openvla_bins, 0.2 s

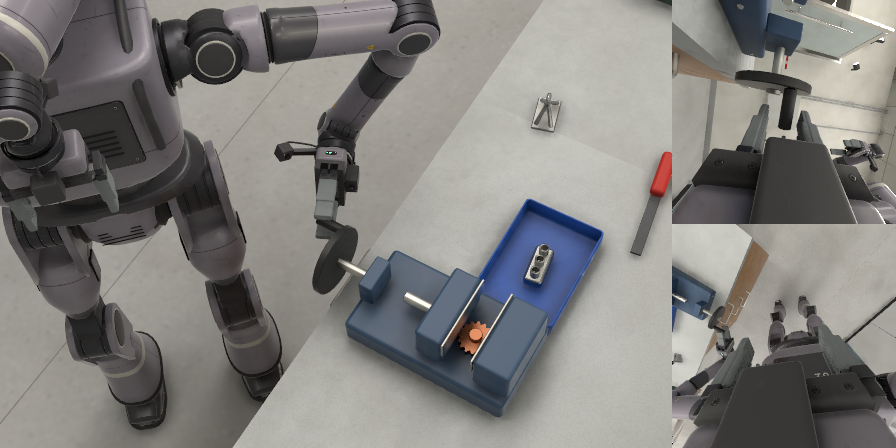R -335 -20 1298, 9 52 85, -97 23 -4, 94. L -19 -3 1673, -12 79 -60, -3 -61 -79, 42. Camera 1507, -9 -52 -85

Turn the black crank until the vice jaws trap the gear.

128 128 128 128 128 128 255 128 123 131 128 128 128 114
